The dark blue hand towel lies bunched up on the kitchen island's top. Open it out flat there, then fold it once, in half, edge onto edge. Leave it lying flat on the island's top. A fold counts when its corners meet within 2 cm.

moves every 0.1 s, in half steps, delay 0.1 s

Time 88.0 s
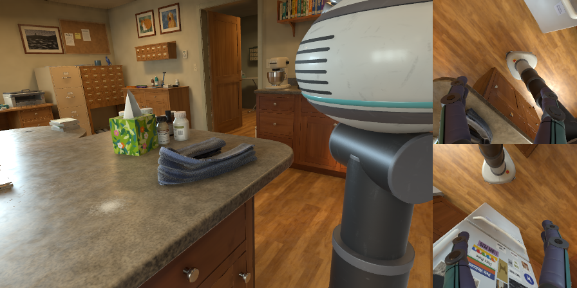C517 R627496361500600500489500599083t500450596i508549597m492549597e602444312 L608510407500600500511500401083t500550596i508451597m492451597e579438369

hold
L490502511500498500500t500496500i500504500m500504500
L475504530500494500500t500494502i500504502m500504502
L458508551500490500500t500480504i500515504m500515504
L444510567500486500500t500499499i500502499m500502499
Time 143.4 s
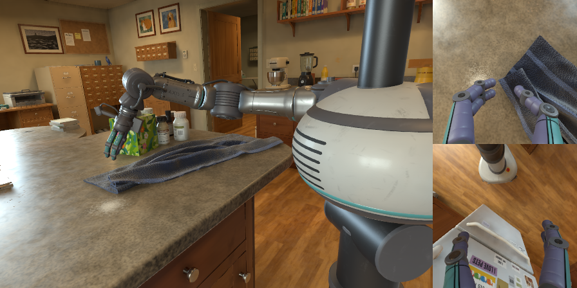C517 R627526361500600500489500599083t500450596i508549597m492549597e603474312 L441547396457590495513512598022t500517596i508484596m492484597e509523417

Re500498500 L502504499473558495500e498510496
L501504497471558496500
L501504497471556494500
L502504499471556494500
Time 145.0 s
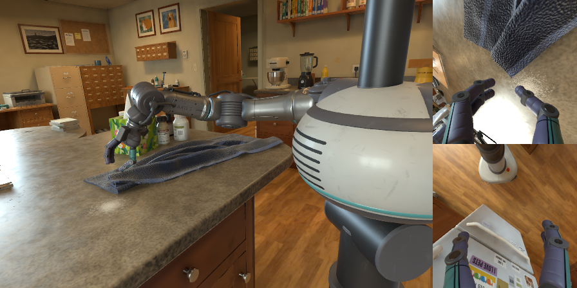C517 R627526361500600500488500599083t500450596i508549597m492549597e603474312 L442553393447585498575546452024t500518596i508483596m492483597e512531420

L500512496473558504500
L501512497473556504500
L501508497478548504500
L501506497483536502500
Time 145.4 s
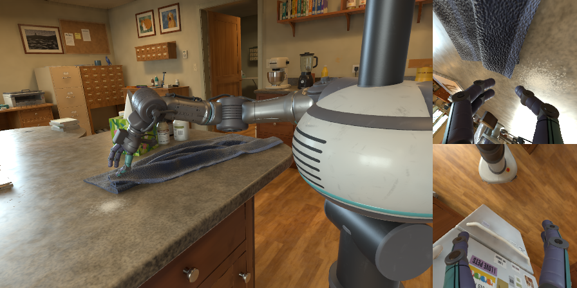C517 R627526361500600500489500599083t500450596i508549597m492549597e603474312 L442556393444583504547536419024t500518596i508483596m492483597e512532420

L499504498489520501500
hold
hold
hold
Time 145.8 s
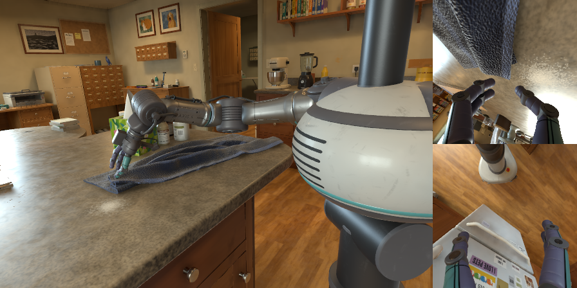C517 R627526361500600500489500599083t500450596i508549597m492549597e603474312 L442556393445583505539532414024t500518596i508483596m492483597e511533419

L495514504
L492530511501498502500
L491530513
L494522510
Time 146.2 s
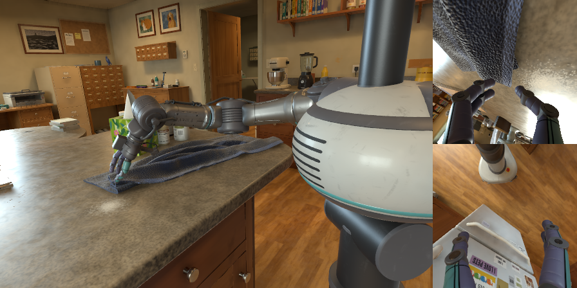C517 R627526361500600500489500599083t500450596i508549597m492549597e603474312 L440561395444583505540532414024t500518596i508483596m492483597e512534420

L495512504
hold
L500500500
Lt500498500i500501500m500501500
Lt500495500i500504500m500505500
hold
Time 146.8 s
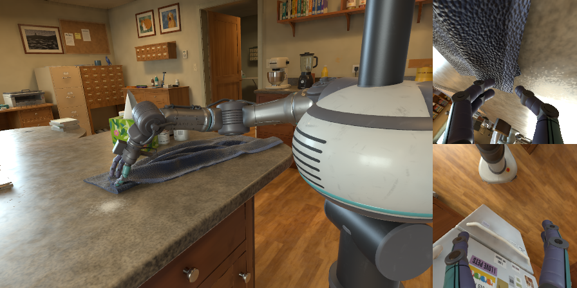C517 R627526361500600500489500599083t500450596i508549597m492549597e603474312 L440562395444583505540532414022t500517596i508483596m492484597e512535420

Lt500495500i500504500m500505500
Lt500495500i500504500m500505500
Lt500495500i500504500m500505500
Lt500495500i500504500m500505500
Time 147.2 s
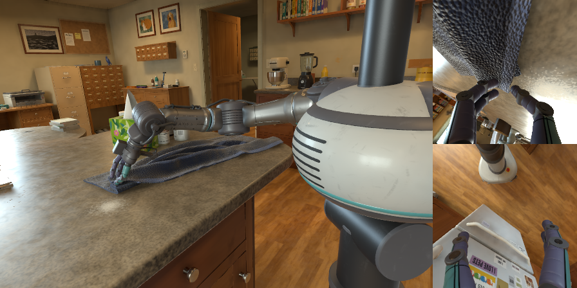C517 R627526361500600500489500599083t500450596i508549597m492549597e603474312 L440562395444583505540532414011t500511596i508488596m492490597e512535420

Lt500495500i500504500m500505500
Lt500495500i500504500m500505500
Lt500495500i500504500m500505500
Lt500495500i500504500m500505500
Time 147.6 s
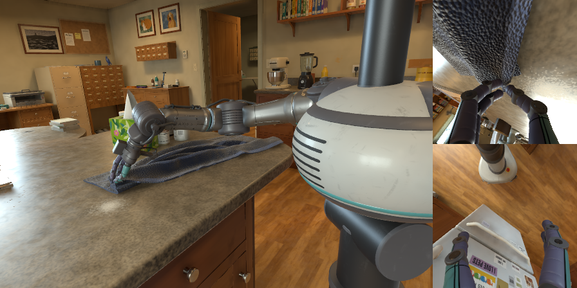C517 R627526361500600500489500599083t500450596i508549597m492549597e603474312 L440562395444583505540532414000t500505596i508492597m492495597e512535420

Lt500494500i500505500m500505500
Li500506500m500506500
Lt500495499i500507499
Li500509499
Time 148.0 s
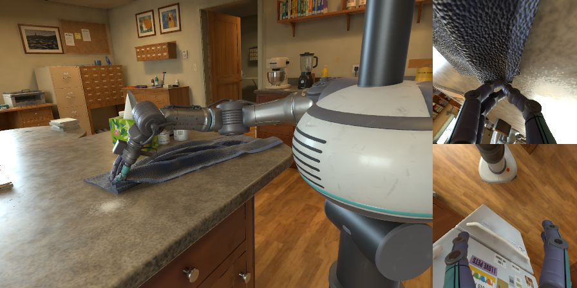C517 R627526361500600500489500599083t500450596i508549597m492549597e603474312 L440562395444583505540532414000t500503598i508493598m492499598e512535420

Lt500494497i500505498m500504498
Lt500487493i500511495m500510495
Lt500480488i500516491m500515492
L500498500t500477484i500519489m500517489
L502488499t500479485
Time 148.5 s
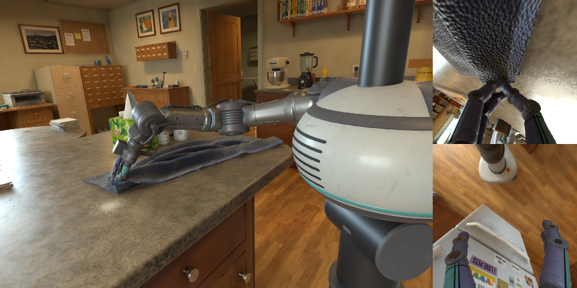C517 R627526361500600500489500599083t500450596i508549597m492549597e603474312 L440562395444583505540532414000t500500597i508495598m492504597e512535420

L503478496m500512492
L502474495m500507495
L502476495
L501484497t500488491i500513492
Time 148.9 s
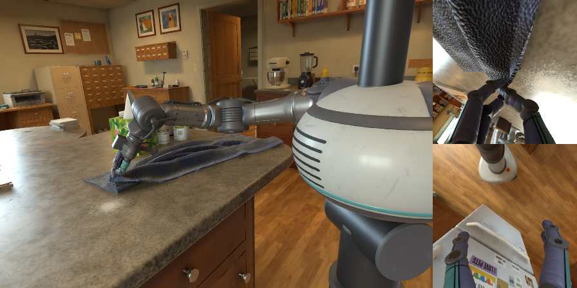C517 R627526361500600500489500599083t500450596i508549597m492549597e603474312 L440558395444583505540532414000t500491591i508504594m492510592e512533420

L502494499t500491493i500508495
Lt500492494i500507496
Lt500513506i500494504m500489505
hold
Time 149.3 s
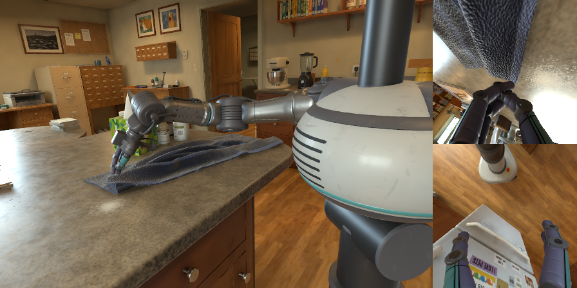C517 R627526361500600500489500599083t500450596i508549597m492549597e603474312 L440557394444583505540532414000t500489590i508505593m492510592e512532420

Lt500512505
hold
hold
hold
hold
Li500495502
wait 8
